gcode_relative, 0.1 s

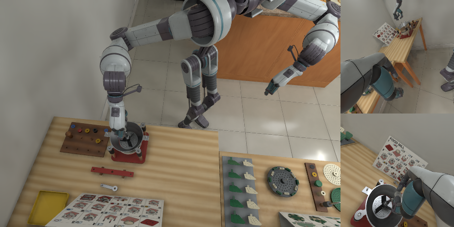R 114 -745 237, 0 0 -100, 71 -71 0, 7, tips 24 38 134, 26 76 135, 9 55 81. L 414 23 226, -2 -2 -100, 2 100 -2, 23, tips 21 -28 153, 22 -88 154, 9 -54 93. Base. Camera 552 -855 1113, -36 34 -87, 64 77 3

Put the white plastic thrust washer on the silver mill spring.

T1 G91 G1 X0.2 Y0.9 Z-9.0 A0.0 B0.0 C0.0 S0.0
T2 G91 G1 X0.0 Y0.0 Z0.0 A0.0 B0.0 C0.0 S23.3
